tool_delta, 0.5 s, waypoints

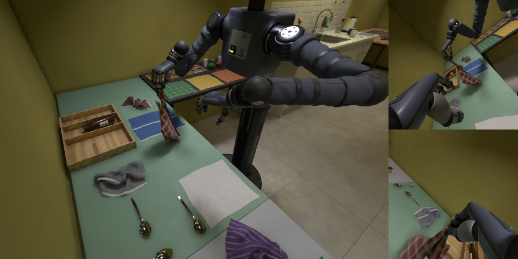R -150 399 817, -21 95 -25, -63 -33 -71, 0, tips 13 42 125, 20 51 126, 3 51 126, -12 47 122, -28 49 109. L 70 382 576, -21 96 18, 67 27 -69, 63, tips 15 -12 124, 20 -83 126, 4 -96 125, -13 -83 122, -27 -85 109. Base. Camera 732, 1 61 79, 100 -2 0

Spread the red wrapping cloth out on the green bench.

R512519463488501497500t504519492i499487495m501495498r500500500l500500500 L520497554522490481484t500492500i500505500m500509500l500501500 B500500500
